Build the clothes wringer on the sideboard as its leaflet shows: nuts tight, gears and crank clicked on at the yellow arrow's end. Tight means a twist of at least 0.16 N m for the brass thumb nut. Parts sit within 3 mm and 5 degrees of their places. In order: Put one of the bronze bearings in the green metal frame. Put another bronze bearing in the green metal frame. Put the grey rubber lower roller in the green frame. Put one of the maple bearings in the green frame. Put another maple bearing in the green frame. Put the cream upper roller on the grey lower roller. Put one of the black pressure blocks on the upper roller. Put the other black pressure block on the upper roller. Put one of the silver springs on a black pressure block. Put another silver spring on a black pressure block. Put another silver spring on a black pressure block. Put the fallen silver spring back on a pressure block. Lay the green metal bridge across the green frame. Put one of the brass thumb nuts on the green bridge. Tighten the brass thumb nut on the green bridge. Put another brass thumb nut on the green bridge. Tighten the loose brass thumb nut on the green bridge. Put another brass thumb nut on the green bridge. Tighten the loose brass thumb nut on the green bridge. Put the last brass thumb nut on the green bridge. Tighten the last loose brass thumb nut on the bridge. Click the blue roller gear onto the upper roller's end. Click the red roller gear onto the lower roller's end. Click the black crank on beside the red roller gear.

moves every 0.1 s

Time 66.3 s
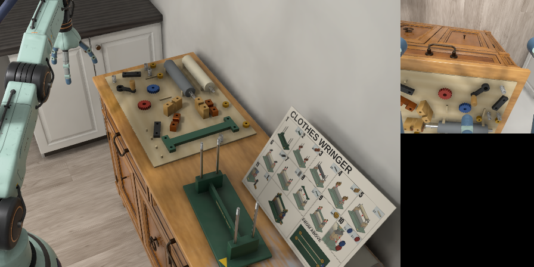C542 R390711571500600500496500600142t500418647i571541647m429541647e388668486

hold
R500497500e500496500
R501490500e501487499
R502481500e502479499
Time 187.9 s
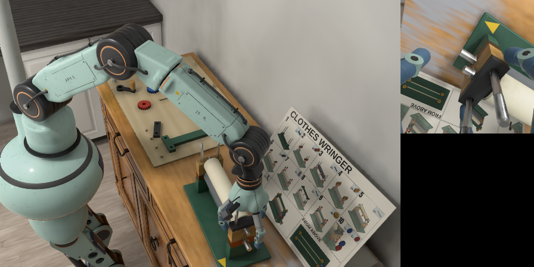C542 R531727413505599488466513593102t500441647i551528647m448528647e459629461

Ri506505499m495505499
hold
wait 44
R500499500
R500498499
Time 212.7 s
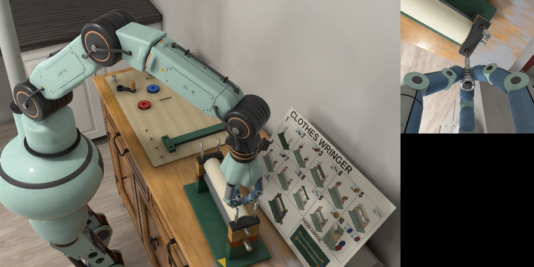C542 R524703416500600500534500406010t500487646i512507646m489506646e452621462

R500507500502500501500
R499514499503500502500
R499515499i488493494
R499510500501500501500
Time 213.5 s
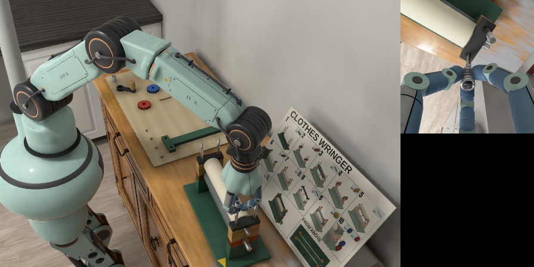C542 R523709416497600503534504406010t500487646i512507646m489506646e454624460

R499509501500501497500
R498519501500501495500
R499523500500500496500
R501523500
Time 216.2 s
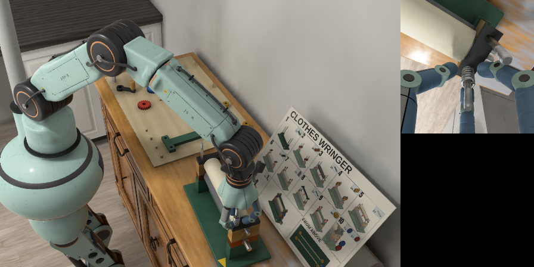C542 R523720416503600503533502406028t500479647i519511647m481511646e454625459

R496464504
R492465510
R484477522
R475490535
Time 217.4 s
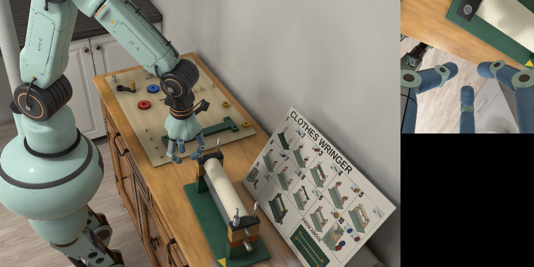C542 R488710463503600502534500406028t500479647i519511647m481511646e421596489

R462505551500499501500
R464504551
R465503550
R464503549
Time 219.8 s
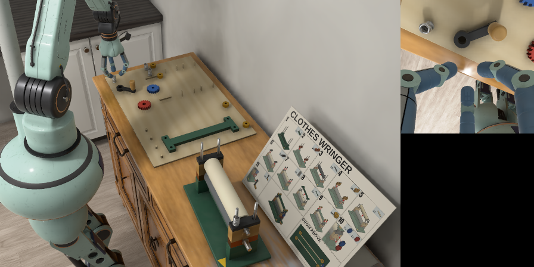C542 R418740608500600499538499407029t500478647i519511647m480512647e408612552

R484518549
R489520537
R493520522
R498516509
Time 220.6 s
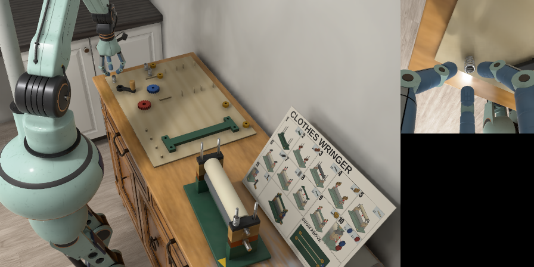C542 R412750624500600500538500407029t500478647i519511647m480512647e406624565

R502508499500499500500
R503515498
R502517499
R501516499
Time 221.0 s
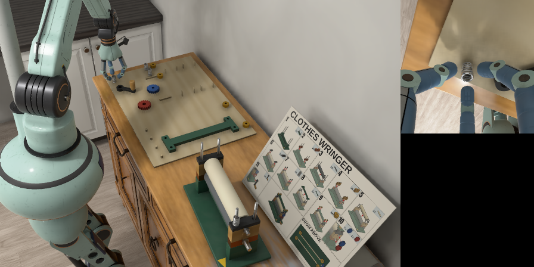C542 R413756624500600500539500408029t500478647i519511647m480512647e407626567

R500512500
R500508499t500506500i495497500m505497500
R500504500i491495500
Rt500506500i495497500m505497500
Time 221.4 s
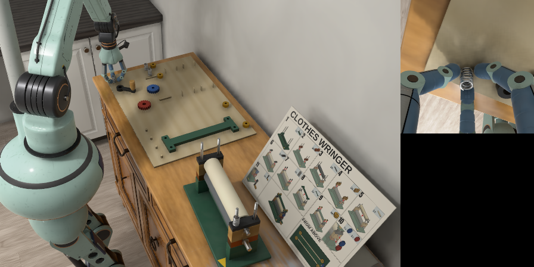C542 R413759623500600500539500408019t500483647i514508647m484510647e407629569

Rt500506500i495497500m506496500
Rt500502499i498499499m502498499
Rt500505498i493496497m507496497
Rt500508496i488493494m511494494
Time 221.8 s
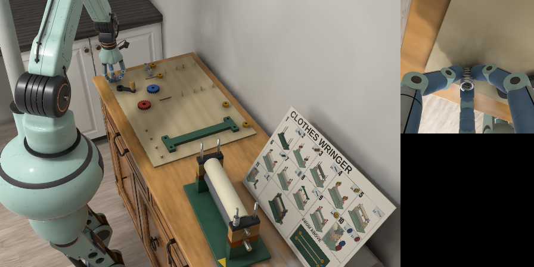C542 R413759623500600500539500408012t500486646i511507646m487507647e407629569

Rt500511495i486492492m514492492
hold
hold
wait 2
R501492500
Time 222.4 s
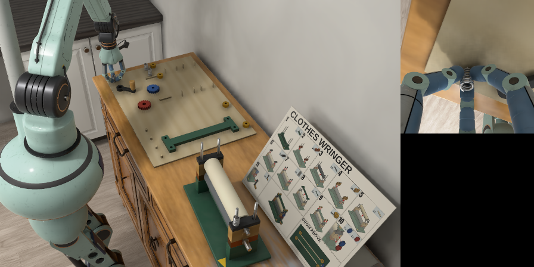C542 R413759623500600500539500408010t500487646i511506646m488507646e407629569

R502484497
R507480485
R513479472
R518479459
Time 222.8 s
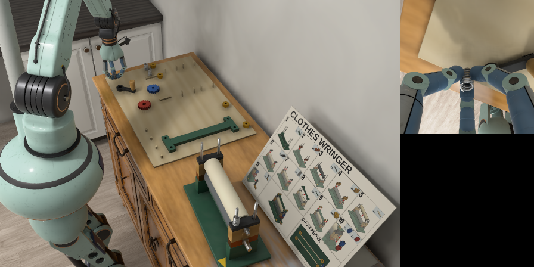C542 R416751617500600500539500408010t500487646i511506646m488507646e409621562

R521480451
R523479447
R523478446499501500500
R522479445
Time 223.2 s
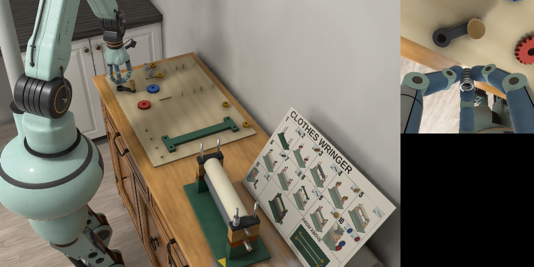C542 R426742595500600501538501408010t500487646i511506646m488507646e413608546

R522480445
R523479446
R524479447
R525480447
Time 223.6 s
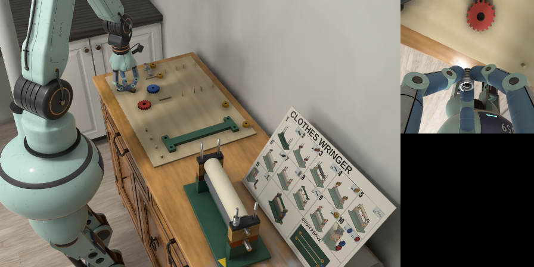C542 R435733571500600501538501407010t500487646i511506646m488507646e413599527

R526480446499501500500
R525478446
R524477444
R523479444
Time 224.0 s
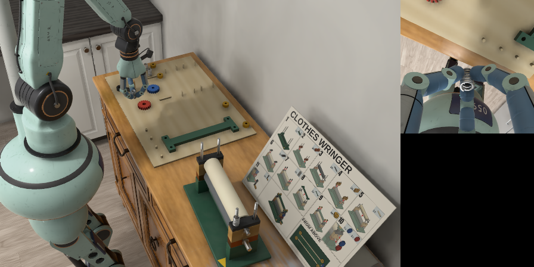C542 R446723547499600502537502407010t500487646i511506646m488507646e408593508

R523481444
R526482445
R529482445
R531484447498501500500
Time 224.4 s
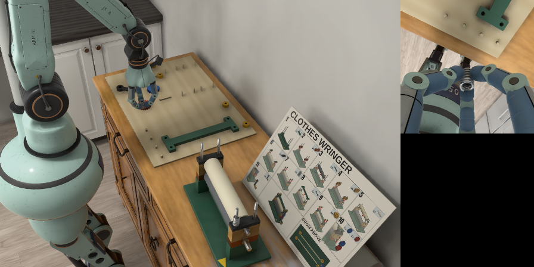C542 R457715523499600502537502407010t500487646i510506646m488507646e400591499

R534485449
R536487450i488491492
R537489451498500499500
R538490452
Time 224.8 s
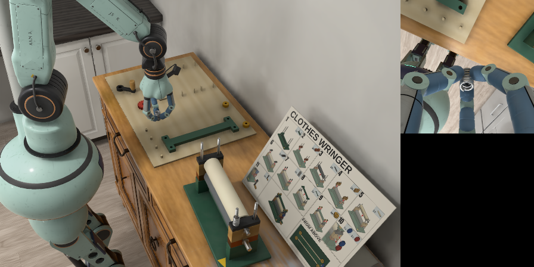C542 R471710501499600501536502407010t500487646i511506646m488507646e405592498

R539491453
R541491452
R542492452499501500500
R542492451
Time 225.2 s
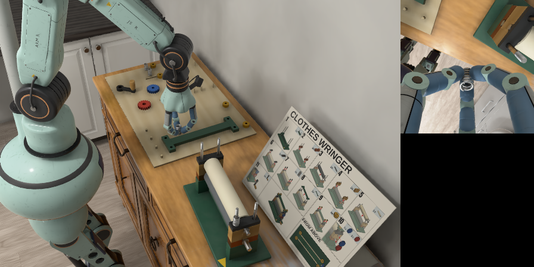C542 R488706481499600501535501407010t500487646i511506646m488507646e418594494

R542492450
R542493451
R541495452
R540495450
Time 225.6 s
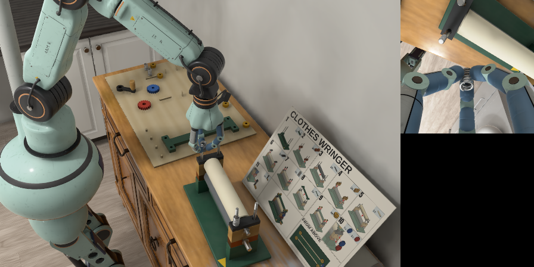C542 R506702460499600501535501406010t500487646i511506646m488506646e433601485

R539494449499501499500m512494493
R540493450
R541493452
R540495453
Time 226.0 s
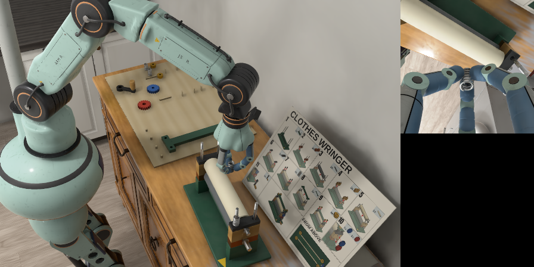C542 R523699438499600501534501406010t500487646i511506646m488507646e448613473

R538497455
R531503463
R522510474
R513513486
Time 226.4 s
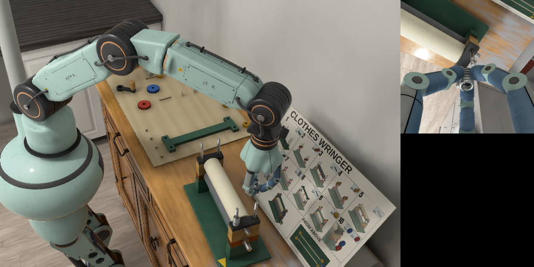C542 R536700422499600501534501406010t500487646i511506646m488507646e460629462

R505513496
R501508500t500509496i489493494m509495496
Rt500507497i491494495m507496497
hold
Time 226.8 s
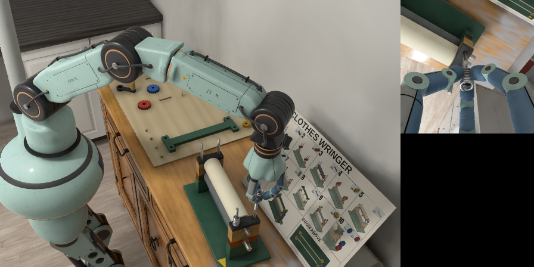C542 R537704421500600500534500406011t500487646i511506646m488507646e461632461

hold
Rt500507496
R500501500
R498505500500501498500
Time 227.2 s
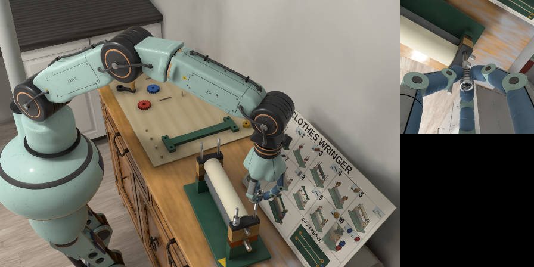C542 R537704421500600500534500406011t500487646i511506646m488507647e461631461

R495509499500501496500
R495509499500501497500
R498508500
R500505501
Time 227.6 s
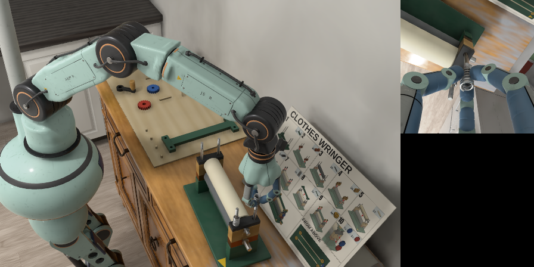C542 R536708420504600500533499406011t500487646i511506646m488507647e459629462

hold
hold
R499509500500500499500
R499518500501499497500
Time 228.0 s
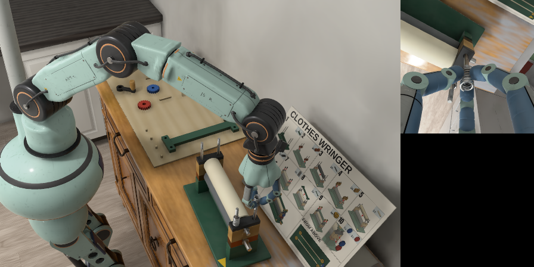C542 R535710420504600500533499406011t500487646i511506646m488507647e459628462

R499524500
R499524501t500508497i489493494m509494495
R499521501t500509496i488492493m510493494
R499515501t500510495i486491491m511492493
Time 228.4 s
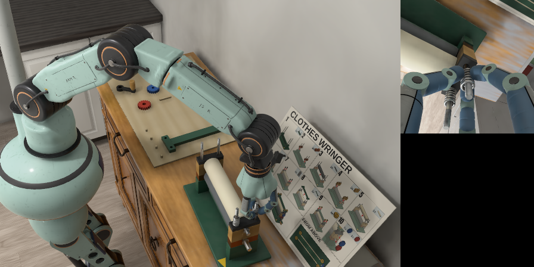C542 R535719420506600501534499406011t500487646i511506646m488507646e460630461

R499509501
hold
Rt500509496
hold
Rt500507497i489493494m509494495
Rt500502499i496498498m503498499
R500500500t500499500i501500500m499501500
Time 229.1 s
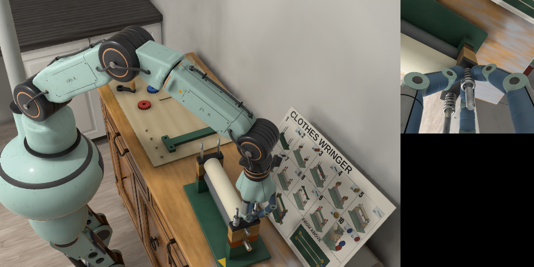C542 R535722421506600501534499406012t500487646i512507647m488508647e460631461

Rt500497500i503501500m497501500
Rt500495500i504502500m496502500
Rt500492500i507504500m494503500
hold
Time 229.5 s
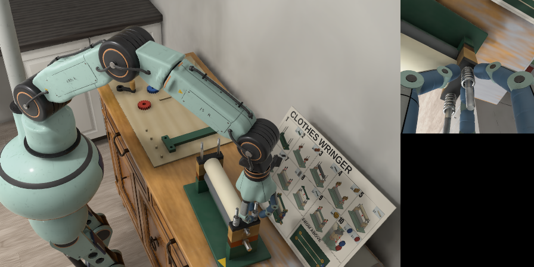C542 R535722421506600501534499406023t500480646i517509647m483510647e460631461

Ri504502500
Ri501501500
R500499500
R500498500
hold
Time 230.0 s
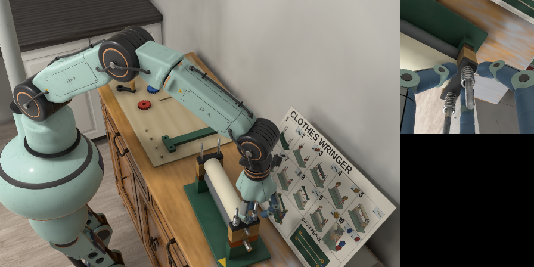C542 R535721421506600501534499406029t500478646i519511647m481511647e460631461

hold
hold
R500486500
R499472501
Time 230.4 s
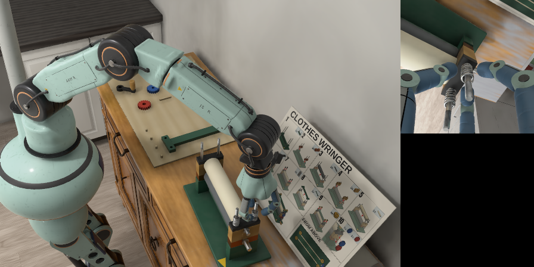C542 R535717421506600501534499406029t500478646i519511647m481511647e460630461

R497464505
R493465511
R483477522500501501500
R473491533500502501500
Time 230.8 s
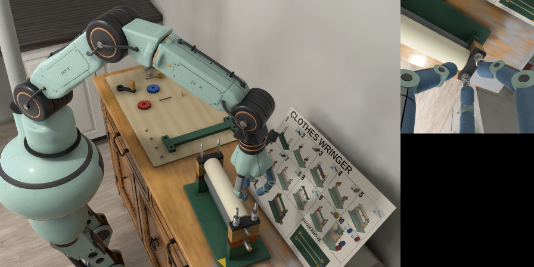C542 R530705428506600501533499406029t500478646i519511647m481511647e454621466

R465500542500502501500
R461504546500502501500
R460505548500502501500
R460504547501502501500
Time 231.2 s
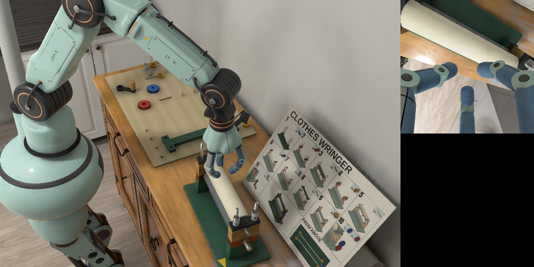C542 R513707448506600500530498405029t500478646i519511647m481511647e441607478

R460505548501502501500
R460507548501503501500
R459507549
R459505548501502501500
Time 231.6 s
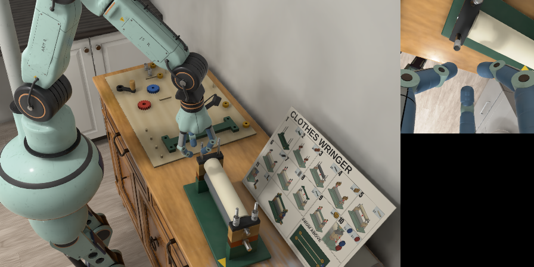C542 R496710469505600500527499404029t500478646i519511647m481511647e426598489

R459503549501502501500
R461503549500502502500
R463504549500502502500
R463505550501502501500
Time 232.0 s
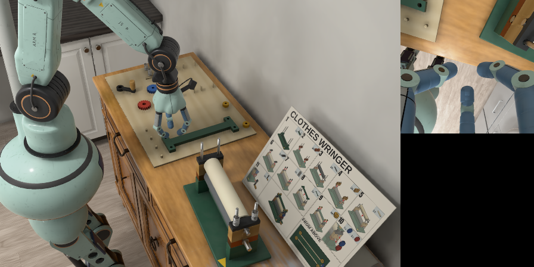C542 R479711490504600499523498403029t500478646i519511647m481511647e412593497

R463505550501502501500
R463505552501503501500
R466506554
R470508555502502501500
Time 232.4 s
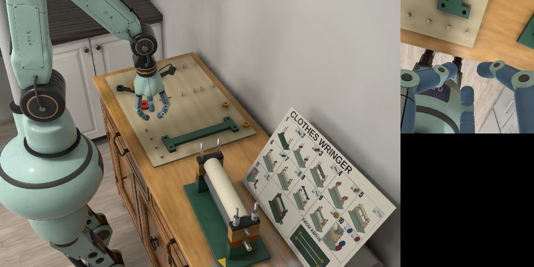C542 R463714513504600499520498402029t500478646i519511647m481511647e400591499

R477511557502502502500
R482513559501502502500
R487513561501502501500
R490513560502502501500
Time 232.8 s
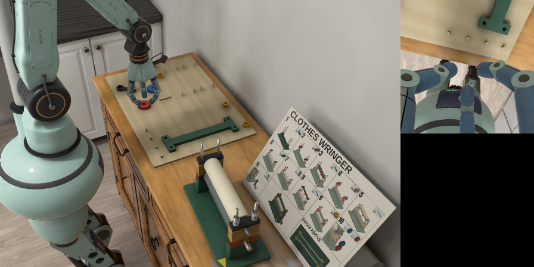C542 R455719538503600499517498401029t500478646i519511647m481511647e405592503

R491514562502503501500
R492516563
R494516563501502501500
R495515563501502501500
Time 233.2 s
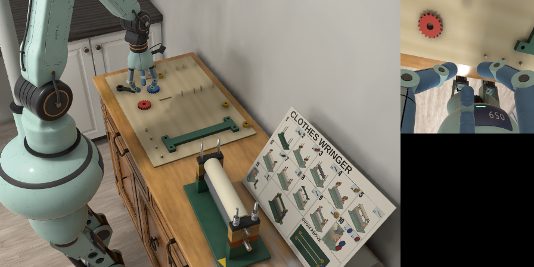C542 R452726565502600498514498401029t500478646i519511647m481511647e415597519

R496513563502502501500
R495512564502502501500
R495512565501502501500
R496513566501502500500
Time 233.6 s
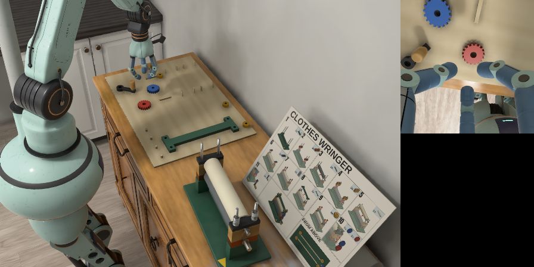C542 R450731592501600499511499401029t500478646i519511647m481511647e420605537

R496514566501502500500
R496515564501502500500i501500500
R495516562501502501500
R494517563502502501500
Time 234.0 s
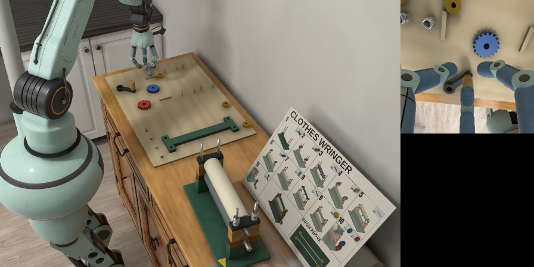C542 R447738619500600499508499400029t500478646i520511647m481511647e422619555

R495516563502502500500
R496515560501502500500
R497518549501502500500
R497521538501502500500
